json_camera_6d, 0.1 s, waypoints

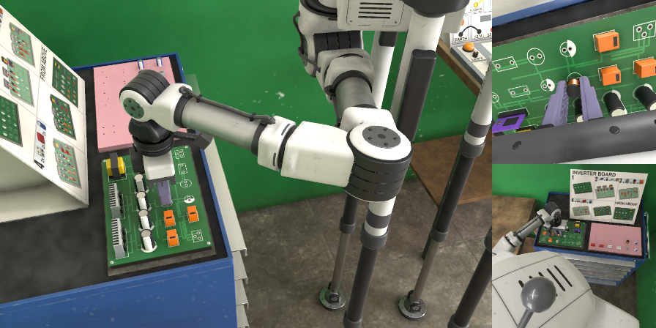R -151 54 995, 2 72 69, 23 67 -70, 17. Base. Camera 1732, -2 -72 -70
{"arm": {"position": [-0.151, 0.054, 0.995], "rotation": [0.973, -0.174, 0.152, 0.230, 0.672, -0.704], "gripper": 0.017}, "base": [0.000, 0.000, 0.000]}

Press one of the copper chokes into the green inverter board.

{"arm": {"position": [-0.151, 0.056, 0.994], "rotation": [0.973, -0.172, 0.152, 0.229, 0.672, -0.704], "gripper": 0.000}, "base": [0.000, 0.000, 0.000]}
